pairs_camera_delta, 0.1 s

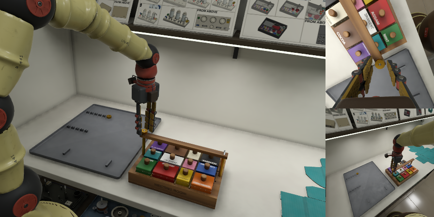R -69 73 978, -6 89 46, -71 28 -64, 38. Base. Camera 1545, 6 -89 -45

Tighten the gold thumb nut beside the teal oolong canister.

position x=-1 y=+0 z=-1 rotation rx=+1.0 ry=-15.0 rz=-8.0 | base forward=+0 left=+0 turn_left=+0.0
